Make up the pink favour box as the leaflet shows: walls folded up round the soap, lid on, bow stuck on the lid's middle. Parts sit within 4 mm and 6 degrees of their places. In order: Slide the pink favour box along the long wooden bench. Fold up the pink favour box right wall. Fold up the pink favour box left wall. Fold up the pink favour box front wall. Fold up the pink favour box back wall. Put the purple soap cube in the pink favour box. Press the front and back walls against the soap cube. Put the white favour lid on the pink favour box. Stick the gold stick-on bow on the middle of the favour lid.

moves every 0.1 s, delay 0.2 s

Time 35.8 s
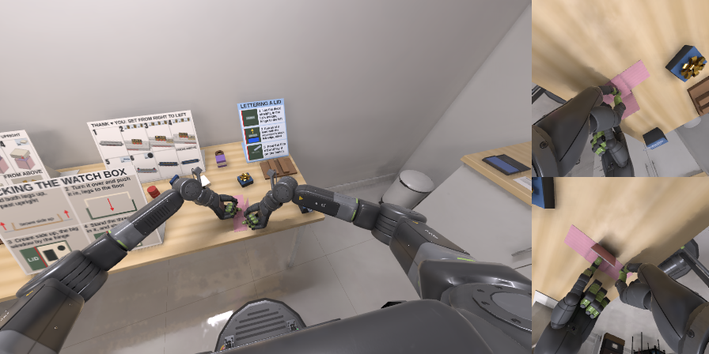C547 R473646333406526478525597507000t533578595i529608622m505541564r490538559l478537555e580603304 L474644349594526522525403506000t533422595i530386619m505459564r490462558l478463555e397602272

Ri502515493 L476488494i498506503
L482495495
L491499496
hold
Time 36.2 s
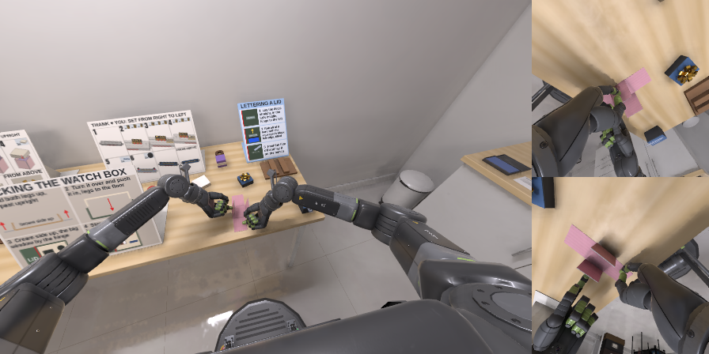C547 R473646333406526478525597507000t533578595i529609621m505541564r490538559l478537555e580603304 L467638347594526522525403506000t533422595i529388621m505459564r490462558l478463555e391598269

hold
hold
hold
Ri502515493 L500500500
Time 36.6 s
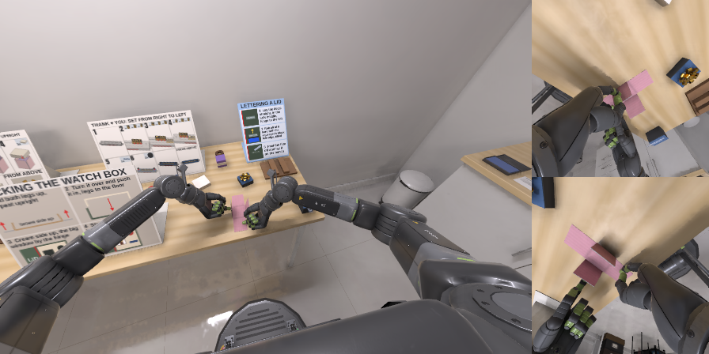C547 R473646333406526478525597507000t533578595i529609621m505541564r490538559l478537555e580603304 L465638347594526522525403506000t533422595i529390621m505459564r490462558l478463555e390598268

L499495501500500502500
L497486502499501505500
L501478504498502510500
L509477506496503516500
L521483507496503520500
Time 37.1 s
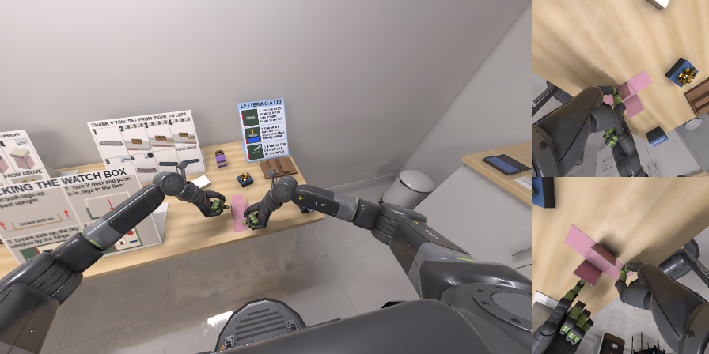C547 R473646333406526478525597507000t533578595i529609621m505541564r490538559l478537555e580603304 L464635347593529521529404506000t533422595i529390621m505459564r490462558l478463555e389596269

L531493508496502521500
L530505506497500517500
L519513503498500510500
Ri502516493 L506514500
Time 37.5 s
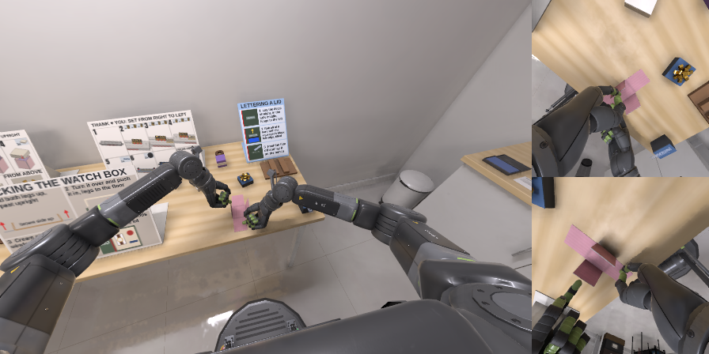C547 R473646333406526478525597507000t533578595i528609621m505541564r490538559l478537555e580602304 L472632350584552516551415509000t533422595i529390621m505459564r490462558l478463555e396589280

L499509498
L497498498
R501504499i503517492 L494487498500500498500
Ri503517491 L488482497501500494500
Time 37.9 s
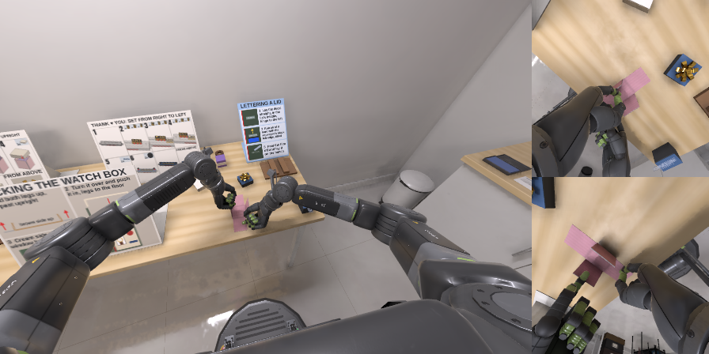C547 R473646333406526478525597507000t533578595i528609622m505541564r490538559l478537555e580603304 L474636350581557515556418510000t533422595i529390621m505459564r490462558l478463555e401590284

Ri503515492 L478487495502500488500
Ri503513493 L471498492503500483500e470508469
Ri503518490 L468507491504500480500
Ri503518489 L473513492504500481500
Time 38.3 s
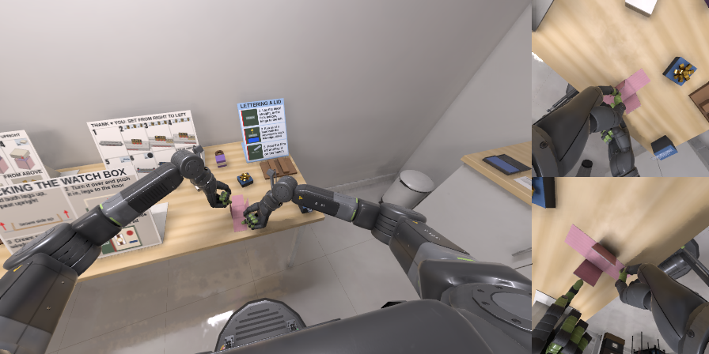C547 R473646333406526478525597507000t533578595i528609623m505541564r490538559l478537555e580602304 L469631349586549516548413509000t533422595i529390621m505459564r490462558l478463555e396589281

L481519494503500485500
Ri504518489 L491517497502500491500
Ri504518488 L496510499501499496500
Ri504518488
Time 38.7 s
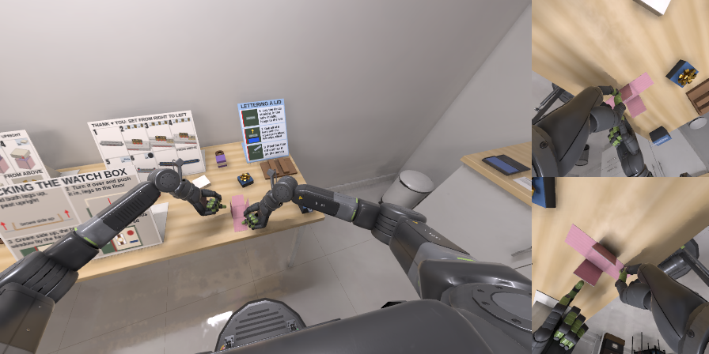C547 R473646334406526478525597507000t533578595i528609623m505541564r490538559l478537555e581602304 L461636346594528518528404505000t533422595i529390621m505459564r490462558l478463555e388595269

Ri503518488
Ri503517488
Ri503516488
Ri503515489
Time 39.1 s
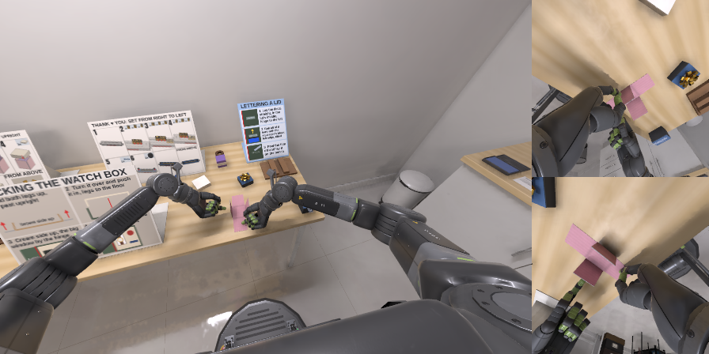C547 R473646333406526478525597507000t533578595i529610623m505541564r490538559l478537555e580602304 L460637346595526519525403505000t533422595i529390621m505459564r490462558l478463555e388597267

Ri503514491 L501499500
L502499500
hold
Ri502514494
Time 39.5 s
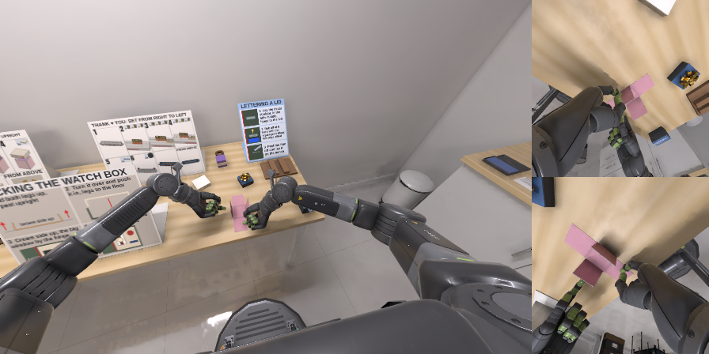C547 R473646333406526478525597507000t533578595i529610618m505541564r490538559l478537555e580603304 L460637346595526519525403505000t533422595i529390621m505459564r490462558l478463555e388596267

Ri502513495
hold
Ri502513495
R500500500499501499500i502513496
R497496500499502499500
R494490500500503500500
R497487501500503500500i502512495
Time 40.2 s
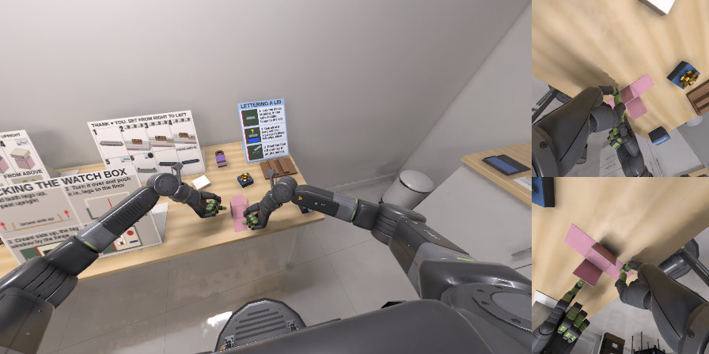C547 R473646333406526478525597506000t533578595i529610619m505541564r490538559l478537555e580603304 L460637346595526519526403505000t533422595i529390621m505459564r490462558l478463555e388597267

R515486504i502510495 L500499500
R534486510500501500500i500501500 L501498500
R537487522i499492505 L502497499
R526487532i499490506 L502497498500501500500
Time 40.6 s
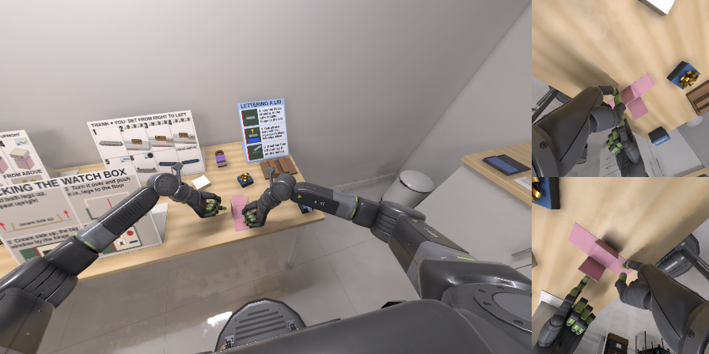C547 R473642334405526481526596505000t533578595i531624614m505541564r490538559l478537555e581601304 L460637346595526519525403505000t533422595i529390621m505459564r490462558l478463555e388596266

R505489536i499490505 L502498499
R489490532i499495502 L503498501
R479493519i499497501 L506498501
R479495507i499497501 L509498501
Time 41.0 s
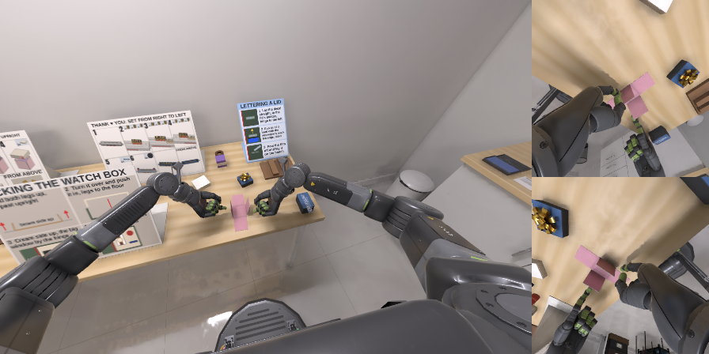C547 R483638344405526482526597505000t533578595i530615620m505541564r490538559l478537555e585597305 L460637346595526518526403505000t533422595i529390621m505459564r490462558l478463555e388596267

R484498499 L511498500
R489498497 L511498500
R495499498 L507499500
R498499499 L502499500
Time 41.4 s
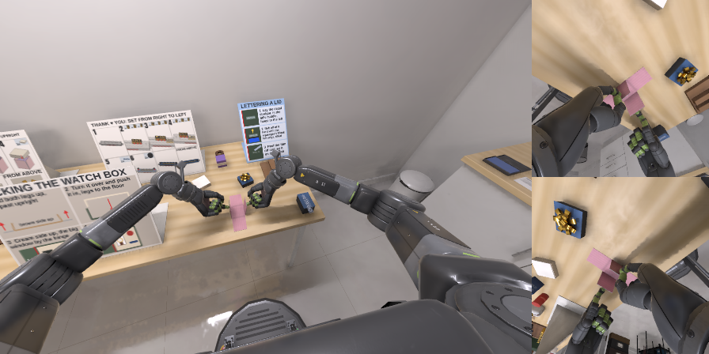C547 R476636349405526481526597505000t533578595i529610621m505541564r490538559l478537555e578597309 L464636347595526518525403505000t533422595i529390621m505459564r490462558l478463555e390597268

R505500500 L495500499
R511501501 L489500497
R516501502 L485500495
R516500501 L486500495
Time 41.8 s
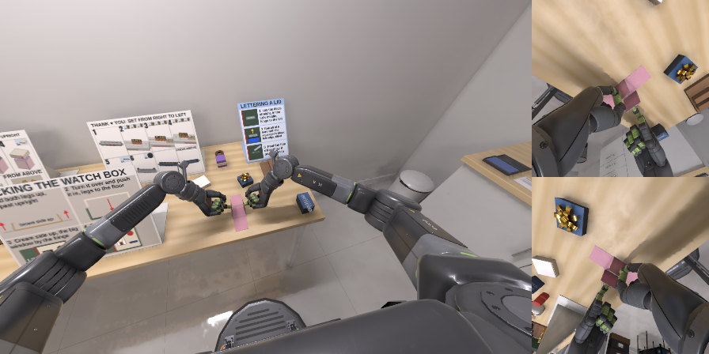C547 R474636349405526482526596505000t533578595i528610622m505541564r490538559l478537555e577597309 L465636347595526518525403505000t533422595i529390621m505459564r490462558l478463555e390597269

R511500501 L490500497
R505499500
hold
hold
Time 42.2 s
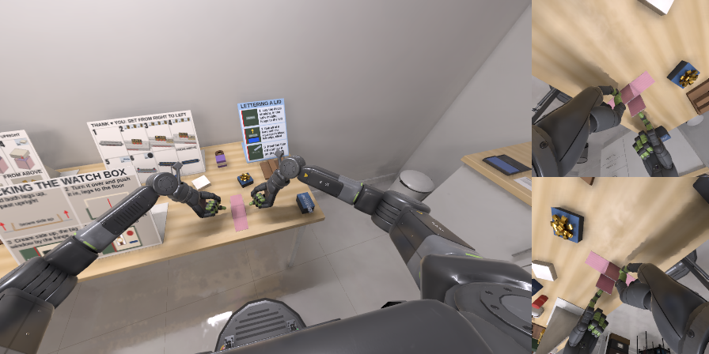C547 R480637350405526482526596505000t533578595i528610622m505541564r490538559l478537555e581596308 L460637346595526518525403505000t533422595i529390621m505459564r490462558l478463555e388596266

hold
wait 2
R501499498 L500498498
hold
hold
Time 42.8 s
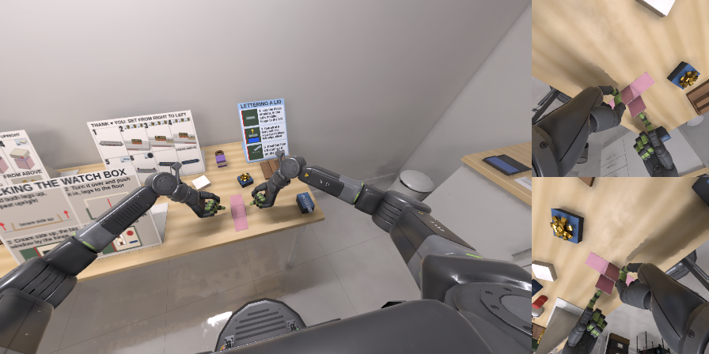C547 R480637350405526482526596505000t533578595i528610622m505541564r490538559l478537555e581596308 L459637346595526518525403505000t533422595i529390621m505459564r490462558l478463555e388596266

hold
R506498506500499500500 L503502490500498500500
R513497513500497500500 L507505481500497500500
R520495521500495500500 L514512467500495500500
R522496522500494500500 L519517461500495500500e490508475
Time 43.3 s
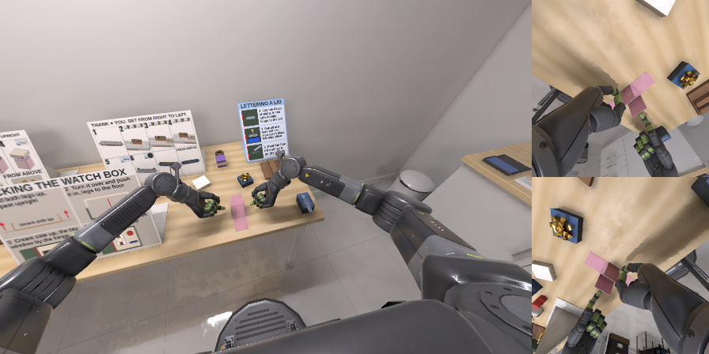C547 R481637350405526481526596505000t533578595i528610622m505541564r490538559l478537555e581596308 L460637345595526519525403505000t533422595i529390621m505459564r490462558l478463555e387596265

R517497518 L521521466500496500500
R510498509 L518520479
L512514492500499500500
L507508497
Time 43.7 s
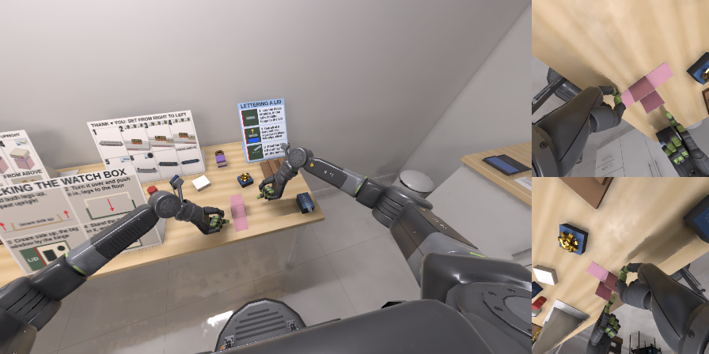C547 R488636358407526475525597506000t533578595i528610622m505541564r490538559l478537555e581594310 L466643333593526524525403507000t533422595i529390621m505459564r490462558l478463555e384600257

L507503500
L512502500
L521501502500499500500
L529500505500497500500i501496499
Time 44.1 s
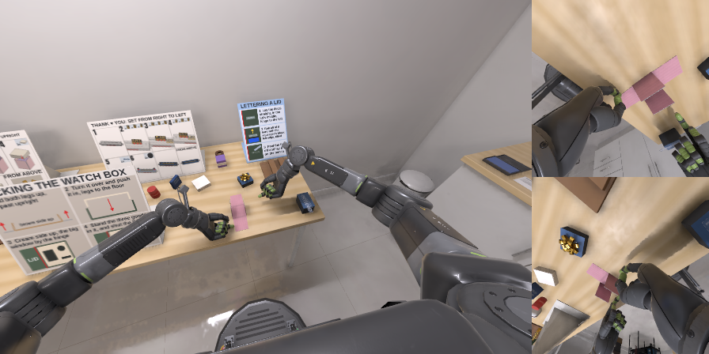C547 R489636359407526475525597506000t533578595i528610622m505541564r490538559l478537555e581593310 L469647331593526525525403507000t533422595i528392622m505459564r490462558l478463555e386602257

R502499500 L533500507500495500500
R504499501 L533500509500493500500i501495498
R511498504 L529500511500492499500
R518498507 L524500511500492499500i500495498
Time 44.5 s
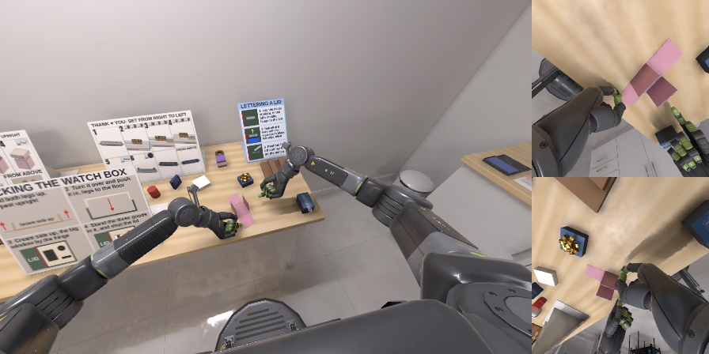C547 R489636359407526475525596507000t533578595i528610622m505541564r490538559l478537555e581593310 L478647333592526528525403507000t533422595i529393623m505459564r490462558l478463555e391605261

R525498510 L518500512500493500500i500494498
R526499510 L515500512500494500500
R521499509 L515500517500494500500e517502514
R512499505 L516501522500492500500i501494497e520502516
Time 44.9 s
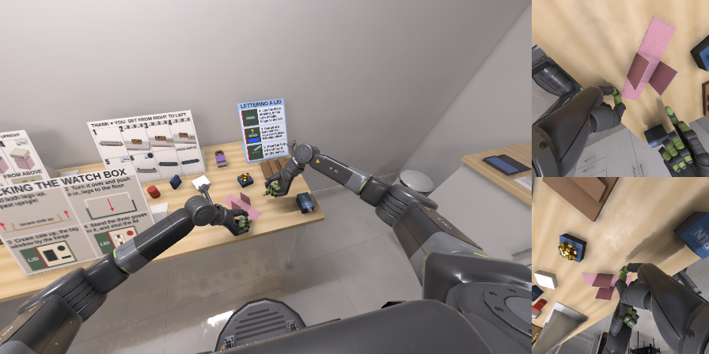C547 R494635361407526475525597507000t533578595i528610622m505541564r490538559l478537555e583592310 L487647338589526537524403510000t533422595i528392622m505459564r490462558l478463555e398608265

L516501527500491500500i502494497
R501499500 L514500530500490500500e529507513
L511499531500490500500e533512508
L507499529500490500500e535514504
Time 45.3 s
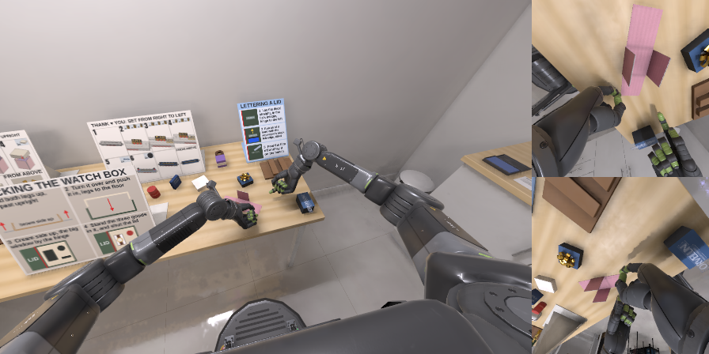C547 R500635364407526475525597506000t533578595i528610622m505541564r490538559l478537555e585591309 L493647346585526545523403512000t533422595i528392622m505459564r490462558l478463555e405609270

L502495519e524511500
L496490507500498500500e511507497
R499499499 L484484490500502500500e492506489
L473478477501505500500i500502501
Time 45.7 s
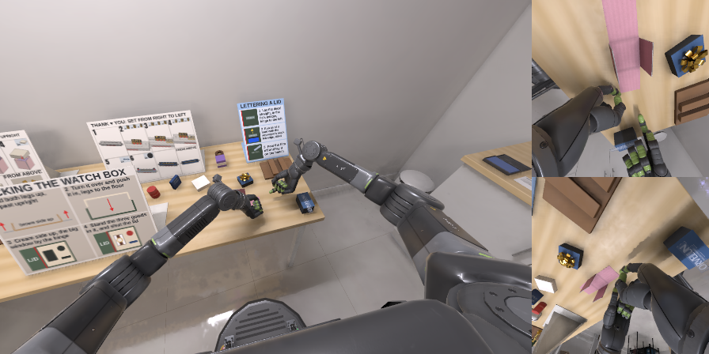C547 R500635364407526475525597506000t533578595i528610622m505541564r490538559l478537555e584591309 L496646357580526554522403515000t533422595i529388620m505459564r490462558l478463555e416613272

L460479468501508500500i499504502
L454483466500510499500i499504502
L448490467500512499500
L446494472500513500500
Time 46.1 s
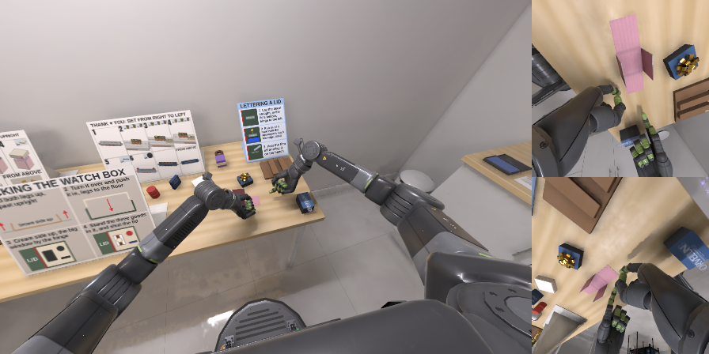C547 R500635364407526475525597506000t533578595i528610622m505541564r490538559l478537555e584591309 L487639350582526550523403513000t533422595i529388620m505459564r490462558l478463555e409614267

R499500499 L447495483500513500500
R498501497 L449497497500513500500
R497502496500502500500 L453498516500512499500
R497502495500503500500 L457499530500510500500
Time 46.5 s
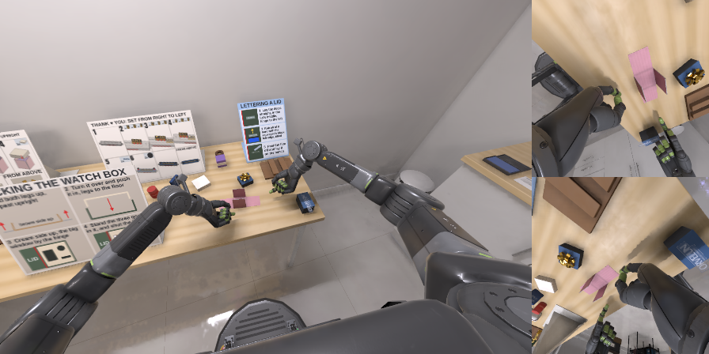C547 R500635364407526475525596506000t533578595i528610622m505541564r490538559l478537555e585591309 L468637340589526537524404510000t533422595i529390621m505459564r490462558l478463555e393609257

R498502495 L467499531500508500500
R499501495500502500500 L477499524500506500500
L489500512
hold
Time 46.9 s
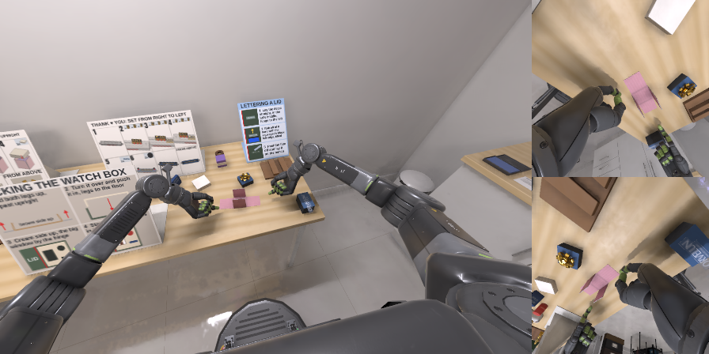C547 R499636363406526478526596506000t533578595i528610622m505541564r490538559l478537555e586592308 L452637348594526524525403507000t533422595i529390621m505459564r490462558l478463555e391604262

hold
hold
hold
hold
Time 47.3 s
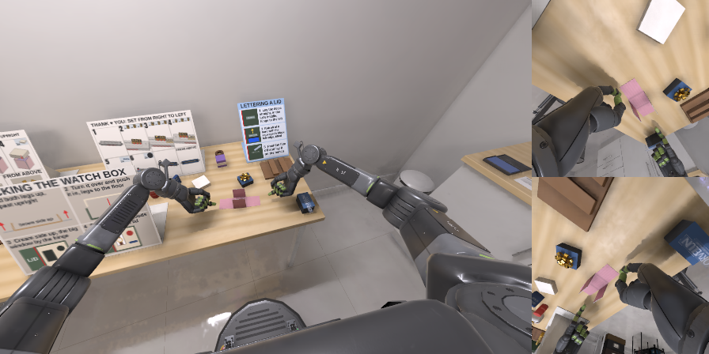C547 R499637362406526479526596506000t533578595i528610622m505541564r490538559l478537555e586592308 L449637351594525521525403506000t533422595i529390621m505459564r490462558l478463555e392603264

hold
L500499500
hold
hold
L499499499
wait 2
R496504499500502500500 L499504503501502500500
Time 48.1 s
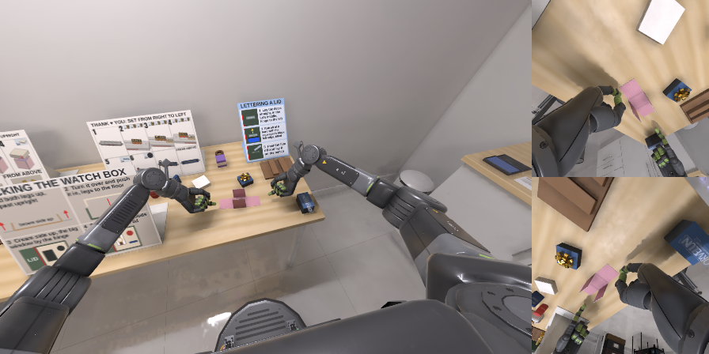C547 R499637362406526479526596506000t533578595i528610622m505541564r490538559l478537555e586592308 L449637351594526522525403506000t533422595i529390621m505459564r490462558l478463555e392603265

R491509499500504500500 L498510508501504500500
R484518499500506500500 L497518513500506500500
R481521501501507500500 L495522515500507500500
R485521500500506500500 L496520512500506500500
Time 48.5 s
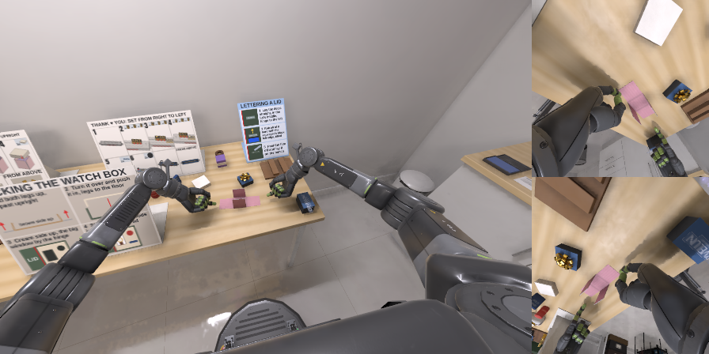C547 R497639362405526482526596505000t533578595i528610622m505541564r490538559l478537555e585593308 L448639353595525519525403504000t533422595i529390621m505459564r490462558l478463555e393603266

R491516500 L498515507500504501500
R496509499 L501508502
R496504498 L503503500
R494501497i501502499 L507501499
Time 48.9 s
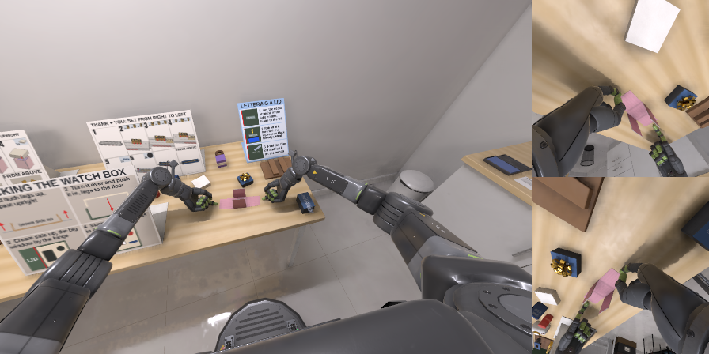C547 R492646363404526488526597503000t533578595i528609622m505541564r490538559l478537555e582597307 L447647357596525512525403503000t533422595i528392622m505459564r490462558l478463555e399602272

R492500497 L510500500i501496499
R491496497i501504498 L510497500i501496498
R493492498i500505498 L507493500i501495498
R494487498 L507488500
